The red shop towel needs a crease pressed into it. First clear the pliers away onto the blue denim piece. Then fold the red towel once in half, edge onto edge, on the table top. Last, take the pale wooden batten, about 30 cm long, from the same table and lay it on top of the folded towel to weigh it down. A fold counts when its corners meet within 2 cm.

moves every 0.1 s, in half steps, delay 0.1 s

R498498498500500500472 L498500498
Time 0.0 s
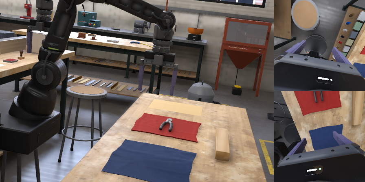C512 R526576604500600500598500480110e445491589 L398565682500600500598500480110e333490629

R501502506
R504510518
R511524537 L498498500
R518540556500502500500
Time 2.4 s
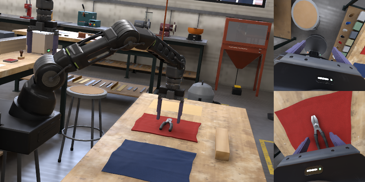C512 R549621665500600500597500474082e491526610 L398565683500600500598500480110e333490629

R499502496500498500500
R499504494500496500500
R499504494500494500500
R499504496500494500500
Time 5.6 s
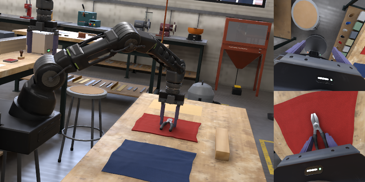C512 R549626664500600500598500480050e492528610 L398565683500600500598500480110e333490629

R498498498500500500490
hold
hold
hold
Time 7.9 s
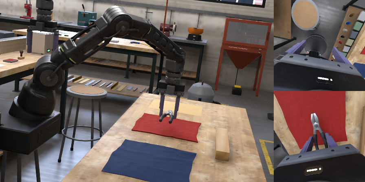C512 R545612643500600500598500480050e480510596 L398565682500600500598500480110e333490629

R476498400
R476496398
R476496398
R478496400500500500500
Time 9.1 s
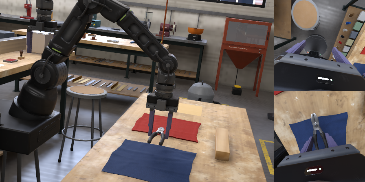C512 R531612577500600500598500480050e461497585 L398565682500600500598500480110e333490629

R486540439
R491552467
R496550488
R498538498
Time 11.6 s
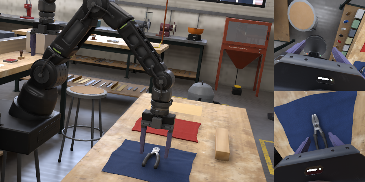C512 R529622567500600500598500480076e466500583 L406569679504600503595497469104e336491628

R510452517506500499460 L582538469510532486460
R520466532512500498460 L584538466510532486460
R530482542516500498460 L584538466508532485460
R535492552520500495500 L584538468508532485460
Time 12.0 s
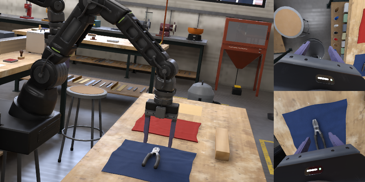C512 R532614571501600505598500480076e464498584 L422576674512599507586493450073e342491628

R538496553522502495500 L582538469510532485462
R540498555522502495460e524516487 L582536467510532485500
R540498555520500495466 L582536467508532487500
R540498553520500495500 L584536468508532487500
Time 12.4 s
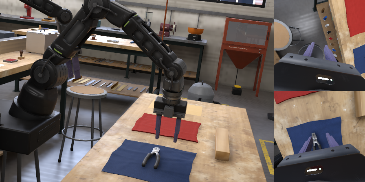C512 R541613583503598520598501479050e469501583 L441585666524597509570489430037e350493629

R540498559522500495500 L584536468508532485500
R538498557522502495500 L584536466508532485500
R538498555520502497500 L584536466510532485500
R540498555520500495500 L582536467510532485500
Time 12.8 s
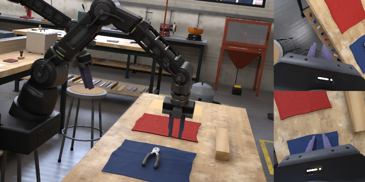C512 R551613597506593536598502479025e476507580 L463595658536593507547489413026e364499632

R540498555522500495500 L582536467508532485500
R538498553522502495500 L582536467508532485500
R538502553522502495500 L584536466510532485500
R537504551520500495500 L584536466510532485500
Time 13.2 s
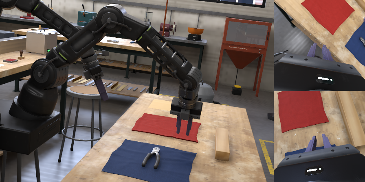C512 R559613608508587548598502479025e480511579 L479602652545589504527491404026e372505634

R535508550520500495500 L584536464508532485500
R531514546520502495500 L580536465508532485500
R527518539518502496500 L576538467508532485500
R522518531516500496500 L571542470508530487500
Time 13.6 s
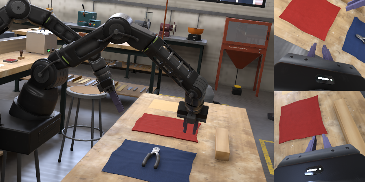C512 R567616619511579561598503479025e487519578 L498611644554584497502496400026e384517638

R518516526512500496500 L563542475508526487500
R515514520510502497500 L548532479507520489500
R510510517508502499500 L530520486505514493500
R503504508504500499500 L513508494501508496500
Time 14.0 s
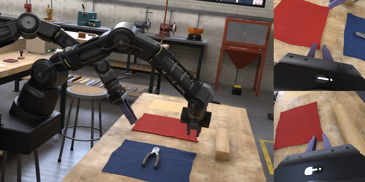C512 R572621626513572568598503479025e492527576 L512620638560580490481503402026e394533641

R500500502
hold
L498498498
hold
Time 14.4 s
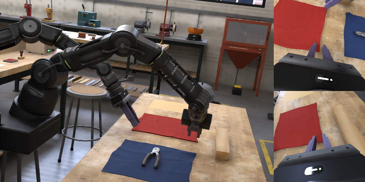C512 R573621626513571569598503479025e492527576 L513621638560579489478503402026e394534642

hold
hold
L496496499
hold
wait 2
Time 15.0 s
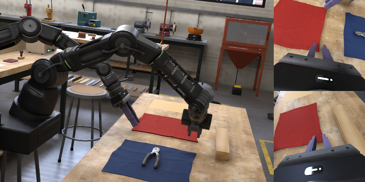C512 R573621626513571569598503479025e492527576 L513621638561579489478503402026e394534642

R501502496502500500500 L496506501502498500500
R509508489502498500500 L493518507502496500500
R510514486 L491528507
R505514491 L493532505500498498500
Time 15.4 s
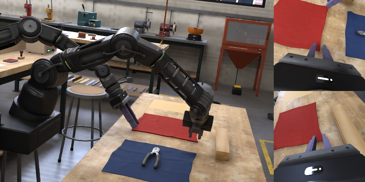C512 R575623625512571570598503480025e493529576 L513624638561579491480504402026e394534641

L496524503
R498500498 L494518501
hold
R500502500 L494516501
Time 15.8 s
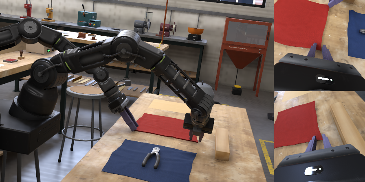C512 R575624624512571570598503480025e494532575 L513626639563577491481505402025e394535642

L494514501
R498500502
R496500503500500500494 L494512501499500504494
R494500501 L494510503
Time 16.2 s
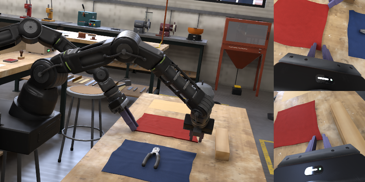C512 R575625624512571570598504480025e495532575 L513626639562578491481505402025e394535642

R492500501500500500490 L495510507499500504488
R492500501500500500490 L497510508
R492500501500498500490 L497510505500500502490
R492502501500498500492 L494512501500500502495
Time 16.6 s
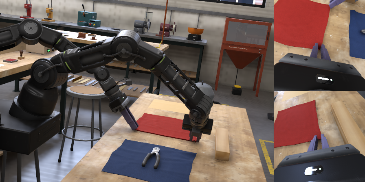C512 R574625624512571570598504480015e494531575 L513626641562578492481505402011e394536642

R492502501500500500492 L494510503498500502495
R492502501500500500494 L494510503
R492502501 L494512501
hold
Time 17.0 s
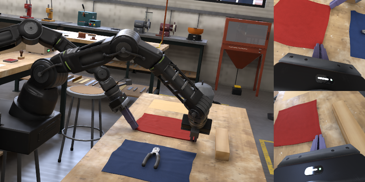C512 R573625625512570570598503480003e494531575 L513626641562578491481504402005e394536643

hold
hold
R493490493 L491498495
R486480484 L484488486
R476478471 L476482469
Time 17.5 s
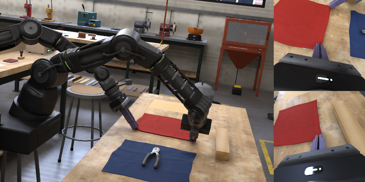C512 R572624624511570570598504480003e493529574 L512626641561578491481504402004e393534643

R466482456 L468480456
R463488449 L463486449
R465490454 L463488453
R477476481500500500500 L477476479
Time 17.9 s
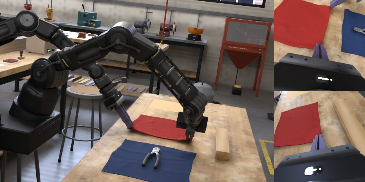C512 R566621616512571570598503480003e489524572 L506623633561578491481504402004e391527639

R491458507 L491460505
R498458518 L498458518
R500466518 L502466518
R501480510 L501482510
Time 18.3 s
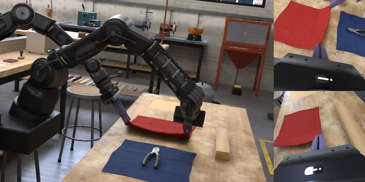C512 R563615615512571570598503480003e485519573 L504616631561579491481504402004e387521638

hold
hold
hold
hold
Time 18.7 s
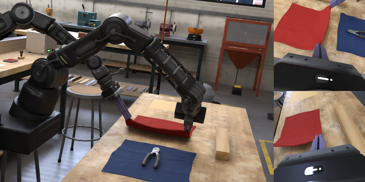C512 R564612616512571570598503480003e485518574 L504613633561579491481504402004e387521639

R501488510496500501500 L501486510502500500500
R505478522490502499500 L503472522504500499500
R509462537482502500500 L507458537506498499500
R513450551474502502500 L511446551508498501500
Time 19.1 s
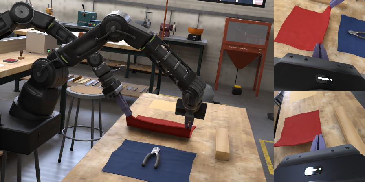C512 R565608621512576564598502479003e483514578 L505608638561579493481506402004e386520639

R517446562474502502500 L514444561510498501500
R519450568476502501500 L515448569510498501500
R520462572476502501500 L516462573508498501500
R518474574474502502500 L516478574508498499500
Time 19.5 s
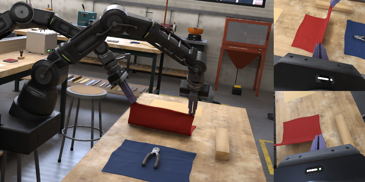C512 R570598635512587548597499478003e482512587 L509598652561579500482513402004e386522642

R518496574476502501500 L516496574510498499500
R518516570476502499500 L514512571510498499500
R517528562478502499500 L513526563508498499500
R512532557482502500500 L512534557508498499500
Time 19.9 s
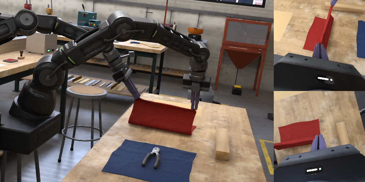C512 R574600651511594532597496477003e488519599 L513600668561579505483519403004e390530645

R511538549484502500500 L509536549506498499500
R510542543486502500500 L508538541504498499500
R509540535490502499500 L507538535504498499500
R508536529 L504536530
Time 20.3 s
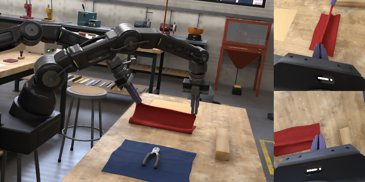C512 R577610661511597521597494476003e493530610 L515609678561579508485522404004e394540648

R504534526498500498500 L502532526
R503532524 L503532522502500500500
R505528520 L503528520
R504524514500500500522 L500522516502500498522
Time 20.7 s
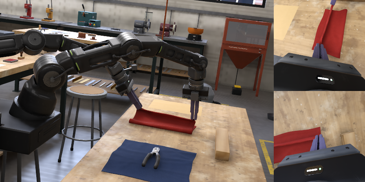C512 R578616666511597520597494476003e495536614 L516616683560579509484523404004e395548649

R499512508 L497512508
hold
R498496498
hold
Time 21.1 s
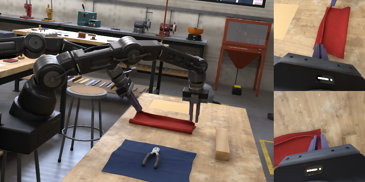C512 R579619668511597520597494476023e496540616 L516618685561578509485523404011e396551649

hold
hold
hold
R496496499 L497496496
R495486497 L497486494
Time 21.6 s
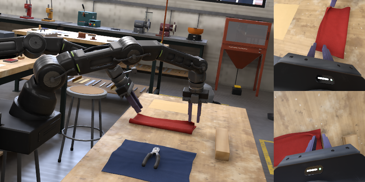C512 R579619668511597520597494476025e496540616 L517618685561579509485523404026e396551649

R495474493 L495474493
R494458489 L492458489
R494448485 L492448487
R494454487 L494454487
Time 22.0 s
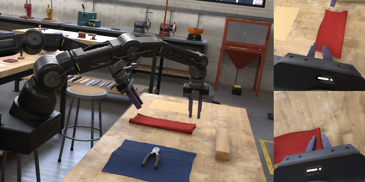C512 R578611666511597520597494476025e495536615 L516610683561578510485524404026e395545649

R495468491 L495468491
R495482495 L495484495
hold
hold
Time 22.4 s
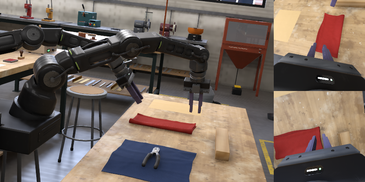C512 R578607665511597520597494476025e494534614 L516606682561579509485523404026e394543648

hold
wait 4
R502498486502500498540 L483496506496500501500
R510498468503500495540 L466492517494502501500
R519498447505498495540 L448488529490502501500
